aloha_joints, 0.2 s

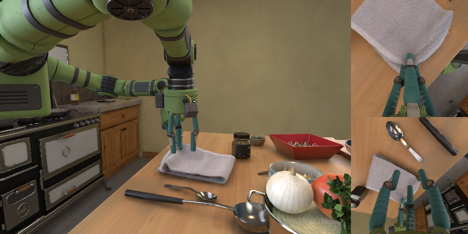R joints 115 65 -121 122 -86 73 129, 411 -259 111, 6 7 -100, -97 -25 -7, 45. L joints 71 14 -79 76 88 -67 -11, 504 -85 50, -5 -50 -87, -93 -31 22, 12. Torso joints 808. Camera 121 -745 271, 48 86 -15, 87 -49 0
[1.233, 0.241, -1.378, 1.334, 1.540, -1.173, -0.199, 0.12, 2.008, 1.133, -2.114, 2.123, -1.495, 1.268, 2.252, 0.45, 0.808]

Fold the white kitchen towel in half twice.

[1.255, 0.232, -1.389, 1.333, 1.556, -1.172, -0.187, 0.06, 2.006, 1.133, -2.116, 2.123, -1.497, 1.266, 2.252, 0.45, 0.809]
